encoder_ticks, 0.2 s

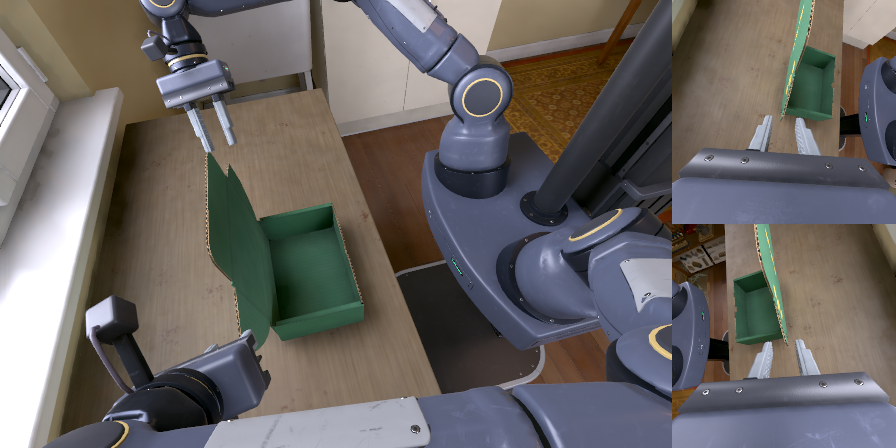R joints 24 46 43 56 -12 90 -70, 568 -181 222, -10 59 -80, 98 -8 -19, 33. L joints 21 44 34 56 -6 90 -75, 569 189 222, -10 -59 -80, -98 -9 18, 33. Torso joints 479. Base. Camera 460 332 612, -10 -58 -81, -97 24 -5
2319,2571,2539,2689,1909,3070,1247,33,2282,2546,2429,2683,1985,3069,1200,33,479,0,0,2048

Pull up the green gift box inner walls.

2328,2510,2517,2782,1910,2996,1340,33,2284,2484,2405,2778,1982,2993,1288,33,479,0,0,2048
